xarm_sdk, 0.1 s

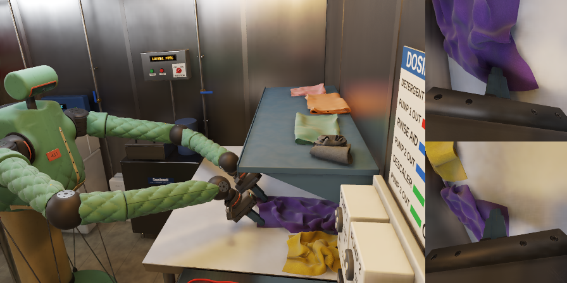R 1099 -123 916, 69 16 -71, -68 -17 -71, 0. L 1086 51 916, 70 -9 -70, -70 9 -71, 0. Base. Camera 1286 -1214 1646, -29 89 -34, 96 28 -8
right.set_servo_cartesian([1098.5, -123.2, 916.3, -134.9, -0.3, -76.2])
right.set_gripper_position(0)
left.set_servo_cartesian([1086.3, 51.2, 916.2, -134.8, 0.0, -97.1])
left.set_gripper_position(0)
base.move(0.0, 0.0, 0.0)

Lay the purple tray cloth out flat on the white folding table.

right.set_servo_cartesian([1079.8, -120.1, 914.6, -135.0, -0.2, -76.6])
left.set_servo_cartesian([1067.6, 58.8, 914.6, -135.2, -0.1, -96.5])
base.move(0.1, 0.0, 0.0)
